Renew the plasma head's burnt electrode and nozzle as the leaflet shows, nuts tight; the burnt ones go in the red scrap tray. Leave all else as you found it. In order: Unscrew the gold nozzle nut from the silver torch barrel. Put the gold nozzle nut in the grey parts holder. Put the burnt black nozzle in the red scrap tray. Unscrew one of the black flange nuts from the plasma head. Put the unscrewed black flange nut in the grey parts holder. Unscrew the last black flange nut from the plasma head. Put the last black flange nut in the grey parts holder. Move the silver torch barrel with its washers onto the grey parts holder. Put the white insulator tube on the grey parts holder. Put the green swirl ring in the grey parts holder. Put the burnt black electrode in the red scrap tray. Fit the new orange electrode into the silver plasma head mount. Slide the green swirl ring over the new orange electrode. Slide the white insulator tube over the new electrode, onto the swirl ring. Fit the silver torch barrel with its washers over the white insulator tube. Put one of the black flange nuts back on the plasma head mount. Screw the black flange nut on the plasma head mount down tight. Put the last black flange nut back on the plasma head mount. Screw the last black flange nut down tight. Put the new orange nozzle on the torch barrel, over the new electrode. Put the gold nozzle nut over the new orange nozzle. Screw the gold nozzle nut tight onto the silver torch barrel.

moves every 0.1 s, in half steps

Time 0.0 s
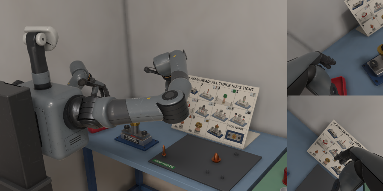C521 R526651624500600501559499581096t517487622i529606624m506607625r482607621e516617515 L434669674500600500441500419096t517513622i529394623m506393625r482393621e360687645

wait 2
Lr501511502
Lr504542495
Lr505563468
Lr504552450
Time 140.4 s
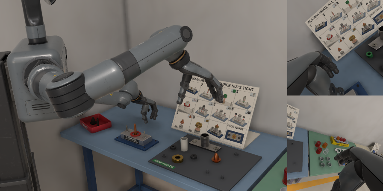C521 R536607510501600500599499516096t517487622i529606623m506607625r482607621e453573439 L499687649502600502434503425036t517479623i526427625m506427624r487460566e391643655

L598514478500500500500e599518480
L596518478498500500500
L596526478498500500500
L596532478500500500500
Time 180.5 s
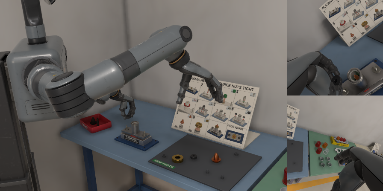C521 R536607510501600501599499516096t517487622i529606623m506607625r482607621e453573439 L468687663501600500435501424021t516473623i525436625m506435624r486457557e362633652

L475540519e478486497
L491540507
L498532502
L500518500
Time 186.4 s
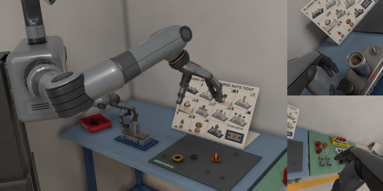C521 R536607510501600500599499516096t517487622i529606623m506607625r482607621e453573439 L469700671500600501416501446047t515488624i526424625m506424624r487460567e359635647

L524498519500474500500t501495500
L527498507500474500500t502493500
L529498498500472498500t504491500
L524500485500472498500t507492500
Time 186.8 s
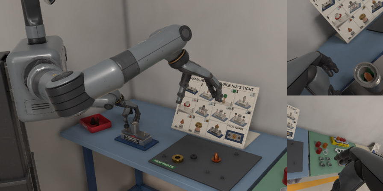C521 R536607510501600500599499516096t517487622i529606623m506607625r482607621e453573439 L473700674501600501428501431039t511479623i526424625m506424624r487460567e365642642

L516500472500474500500t509495500
R501502494 L504500468502482500500t508502501
R499500496 L494502471t505506501
L482502480t502506501
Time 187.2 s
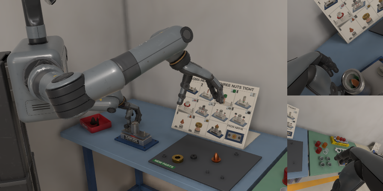C521 R536607509501600501599499516096t517487622i529606623m506607625r482607621e453573439 L474700667501600501435502424037t521478623i526424625m506424624r487460567e368647636

L475502489t500506501
R500498504 L472502498t498505501
R501500504 L473500509t495505500
L475500519t494504500
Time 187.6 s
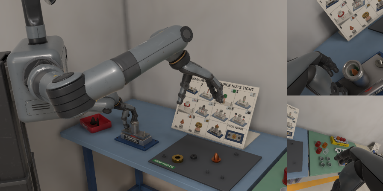C521 R536607509501600501599499516096t517487622i529606623m506607625r482607621e453573439 L469700667501600501436501424046t523486624i526424625m506424624r487460567e364645634

L480502528t493501499
L492500533t492497499e498490520
L506500533t493494499
R500500502 L519500525t496491499
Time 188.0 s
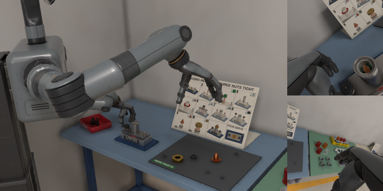C521 R536607510501600500599499516096t517487622i529606623m506607625r482607621e454573439 L467700673500600501436501423049t513489623i526424625m506424624r487460567e362643637

L527500513t499491500
L528498502t502492500
R500500496 L529498492t504493500
R500500496 L527500481t506495500
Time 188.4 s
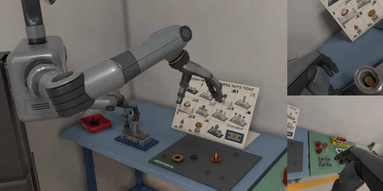C521 R536607510501600500599499516096t517487622i529606623m506607625r482607621e453573439 L473700673501600502435502424036t511477622i526424625m506424624r487460567e367645638

L520500472498500500500t507500501
L506502468t507504501
L496502469t505508502
R498500500 L483502478t503510502
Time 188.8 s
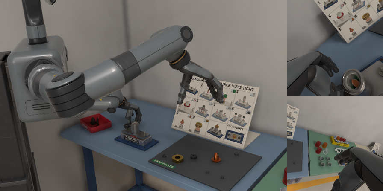C521 R536607509501600500599499516096t517487622i529606623m506607625r482607621e453573439 L474700667501600501435501424036t520477623i526424625m506424624r487460567e368646636

R498498502 L473502487t500511501
L470502498t499508500
L471502508t496508500
R500500504 L475502519t494505500
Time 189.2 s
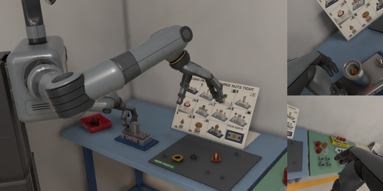C521 R536607509501600501599499516096t517487622i529606623m506607625r482607621e453573439 L469700667501600501435501424047t522488624i526424625m506424624r487460567e364645634

L482500528t493501500
L494500532t494497500e498490518
R500498500 L506500529t496494500e507496521
L517500522t498492500e516502516
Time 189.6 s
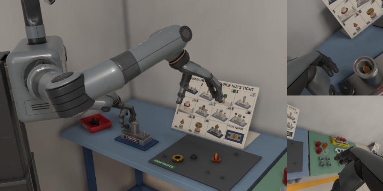C521 R536607510501600500599499516096t517487622i529606623m506607625r482607621e453573439 L467701673500600501436501424050t514490624i526424625m506424624r487460567e362643637

L524498515t500490499
L530498504t502489499
R500502498 L533498492t505489499
L529498479t507492500
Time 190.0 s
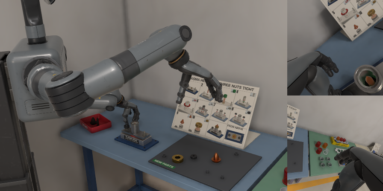C521 R536607510501600500599499516096t517487622i529606623m506607625r482607621e453573439 L473700673500600501435501424036t511477622i526424625m506424624r487460567e367645639

L522500472t509498501
L508502469t507504501
L496502469t505507501
L482500480t502507501
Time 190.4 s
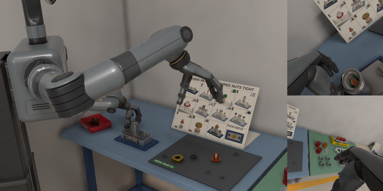C521 R536607509501600500599499516096t517487622i529606623m506607625r482607621e453573439 L474700667500600501435501424037t521477623i526424625m506424624r487460567e368646637

R498498504 L475500491t499508501
L474500501t498506501
L473502509t495506501
R500500502 L473502519t493505501
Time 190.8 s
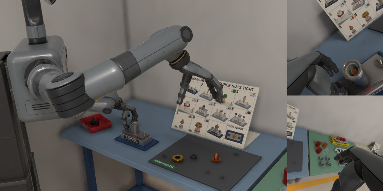C521 R536607509501600501599499516096t517487622i529606623m506607625r482607621e453573439 L469701667501600501435501424046t523486624i526424625m506424624r487460567e364644635

L480500528t492501500
R500498504 L492500533t493497499
L506500531t495494499e507496521
R502500500 L519500525t497492499
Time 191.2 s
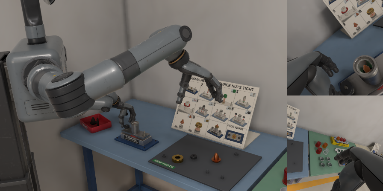C521 R536607510501600500599499516096t517487622i529606623m506607625r482607621e454573439 L467701673500600501435501424047t513487624i526424625m506424624r487460567e362643637

L527500513t500493499
L528498502t502493500
L531498492t505493500
R500502498 L529498481t507495500
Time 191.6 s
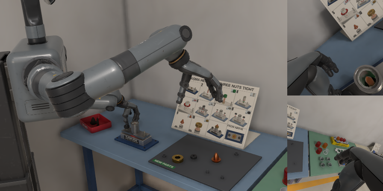C521 R536607510501600500599499516096t517487622i529606623m506607625r482607621e453573439 L473700674500600501435501424037t511477622i526424625m506424624r487460567e367645639

R500502496 L520500472t508499501
L506502468t507504501
L494502467t505507501
R498498500 L484502466t503509501
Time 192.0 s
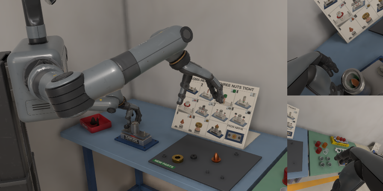C521 R536607509501600500599499516096t517487622i529606623m506607625r482607621e453573439 L474701667500600501435501424036t520477623i526424625m506424624r487460567e368646637

R498498504 L474502468t500511501
L462502485t498505501
L458502499t497501500e460480495
L473502503
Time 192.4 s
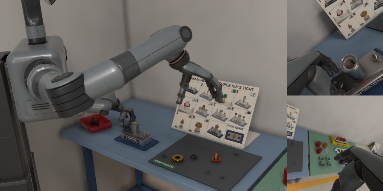C521 R536607509501600500599499516096t517487622i529606623m506607625r482607621e453573439 L466701664500600501435501424043t518484624i526424625m506424624r487460567e361644634

L492500503
hold
hold
hold
hold
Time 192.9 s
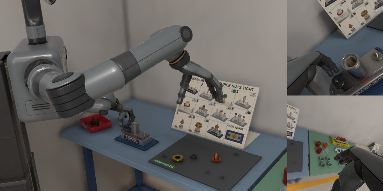C521 R536607510501600500599499516096t517487622i529606623m506607625r482607621e453573439 L466701664500600501435501424043t517483623i526424625m506424624r487460567e360643634

L497498522
L497498540
L507498539
L518498533
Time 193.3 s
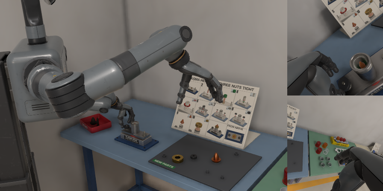C521 R536607510501600500599499516096t517487622i529606623m506607625r482607621e453573439 L466701671500600501435501424045t517485624i526424625m506424624r487460567e361642637

L523500523t500497500
L527500513500502500500t501494500
L530498502t503492500
L533498490t505492500
